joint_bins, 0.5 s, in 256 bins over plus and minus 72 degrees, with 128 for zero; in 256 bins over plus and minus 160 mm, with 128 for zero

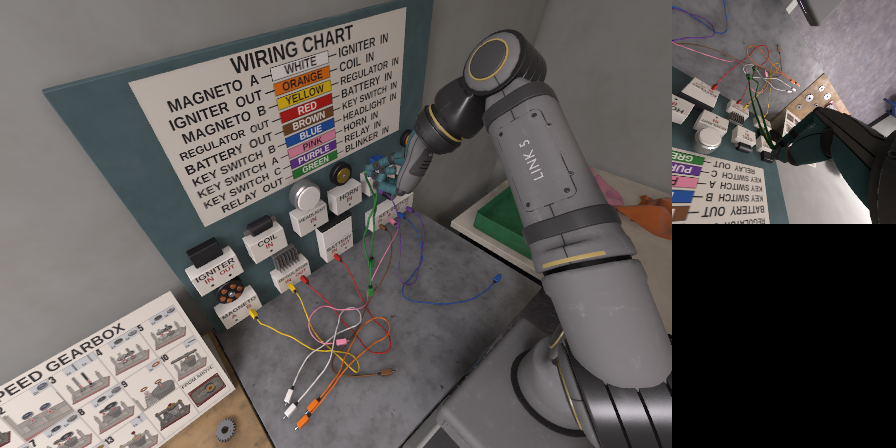R joints -98 47 -137 97 -108 -98 -11, 424 121 521, 92 16 -34, -38 44 -81, 0, tips 13 35 105, 14 42 105, 5 38 53. Torso joints 596. Base. Camera 125 401 800, 60 -40 -69, -62 -78 -8

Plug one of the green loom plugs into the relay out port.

128 128 128 128 128 128 128 0 128 128 128 128 128 128 128 128 128 128 128 128 128
